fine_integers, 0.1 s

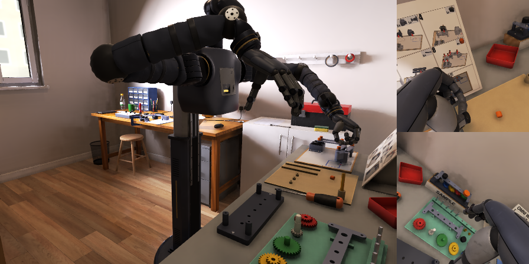R 448 -377 314, 0 0 -100, 100 0 0, 96, tips 15 -12 123, 21 106 124, 4 106 125, -13 107 122, -28 104 102. L 567 131 121, -3 -47 -88, -99 11 -3, 0, tips 18 -40 106, 19 -50 108, 7 -44 72, -10 -40 64, -21 -39 57. Base. Camera 646 -942 388, -57 79 -22, 81 59 0
44772,-37672,31405,-22207,-22207,-3,9600,1499,-1198,12309,2110,10566,12423,397,10619,12530,-1253,10669,12162,-2814,10436,10223,56658,13065,12146,18261,-20637,4872,0,1754,-3965,10617,1929,-5040,10759,665,-4380,7191,-971,-4020,6357,-2094,-3917,5743,0,0,0

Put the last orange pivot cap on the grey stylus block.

44763,-37645,31416,-22208,-22207,-2,9600,1493,-1193,12310,2112,10562,12425,393,10616,12531,-1256,10666,12164,-2816,10434,10224,56670,12967,12123,18115,-20949,4701,11,1829,-4328,10420,1972,-4784,10526,660,-4379,7068,-975,-4021,6228,-2021,-3915,5611,3,2,-2
